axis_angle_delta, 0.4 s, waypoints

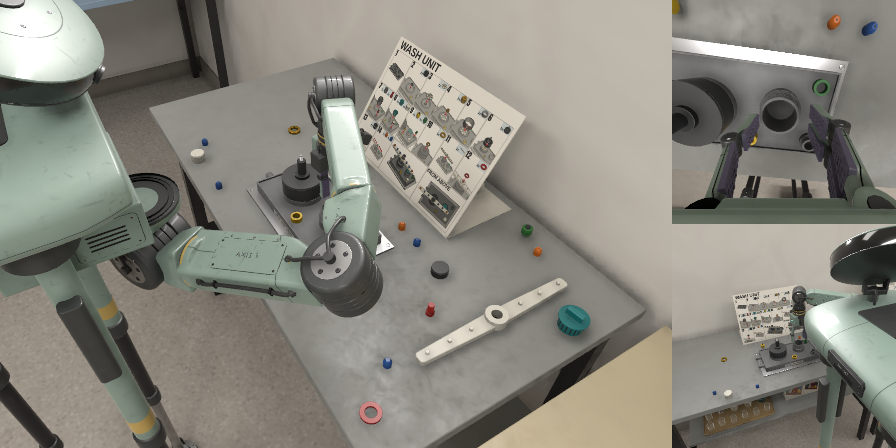R 600 30 101, 1 0 -100, 12 -99 0, 63. Base. Camera 189 -690 824, 36 63 -69, 87 -50 0

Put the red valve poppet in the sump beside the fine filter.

position: 1.3 -7.7 4.0; rotation: 0.17 0.96 -0.23 0.1; gripper: 2.8
base: -0.1 0.0 0.0
